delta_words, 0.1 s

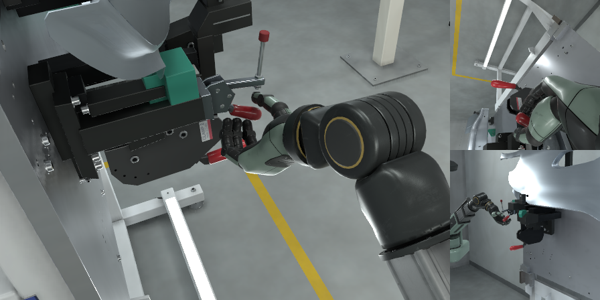R 0 387 500, -33 0 94, -48 86 -17, 28, tips 15 25 125, 21 68 126, 4 68 125, -12 69 121. Camera 1701, -6 67 74, 100 9 0

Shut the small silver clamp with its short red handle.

R left 1 close 9t500505500i500494500m500495500r500496500
